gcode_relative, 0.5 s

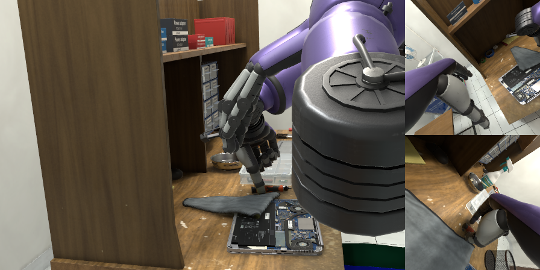R 795 -575 28, -24 -10 -97, 24 -97 4, 19, tips 26 50 217, 27 115 220, 10 76 130, -17 70 116, -37 68 104. L 661 -40 310, 0 0 -100, -100 0 0, 168, tips 26 18 216, 37 -182 218, 7 -183 219, -22 -184 213, -49 -181 180. Camera 598 770 502, 27 -94 -22, -96 -26 -6

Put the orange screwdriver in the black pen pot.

T1 G91 G1 X0.0 Y0.0 Z0.0 A0.0 B0.0 C0.0 S8.7
T1 M100 (thumb) -0.1 6.8 -0.7
T1 M100 (index) -0.1 -8.0 0.8
T1 M100 (middle) 1.0 0.2 -0.2
